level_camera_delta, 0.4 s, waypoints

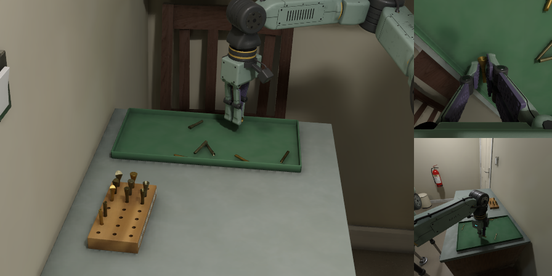R 98 741 1456, -3 100 2, -68 0 -73, 11. Base. Camera 790, 2 49 87, 100 -4 0

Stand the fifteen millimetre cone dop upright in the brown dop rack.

R486455479507491519489 B500500500
